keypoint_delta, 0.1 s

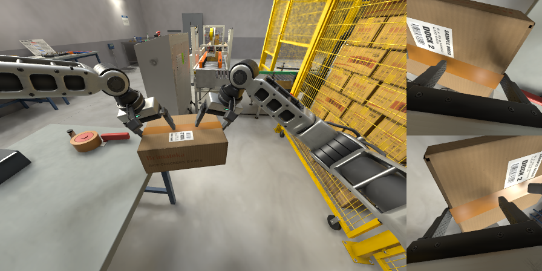R 28 277 418, -36 90 24, -92 -31 -23, 97. L -165 282 393, 22 92 33, -96 26 -6, 110. Base. Head -8 38. Camera 458, 0 62 79, 100 0 0

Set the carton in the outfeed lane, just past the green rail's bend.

R496499498488499500499496499 L505498499506500504505494500 B499500491
